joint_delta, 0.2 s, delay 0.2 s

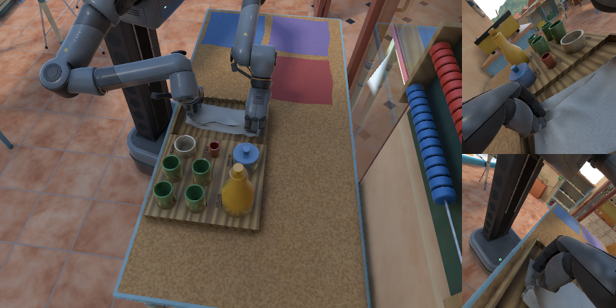R joints -19 62 10 133 99 -92 -75, 319 -299 27, 0 -3 -100, -29 96 -3, 5, tips 17 36 124, 24 58 124, 6 58 124, -13 40 67. L joints 86 0 -86 60 87 -41 3, 531 -284 29, -1 4 -100, -26 97 4, 1, tips 17 -38 123, 24 -56 124, 6 -55 124, -13 -40 65. Torso joints 598. Base. Camera 736 -952 836, -22 54 -81, 92 39 0

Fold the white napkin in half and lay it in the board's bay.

R501500496497498501499501t501500500i500500500m500503502r500500500 L500455516428519489459499t500500500i500500500m500500500r500500500 B500500500
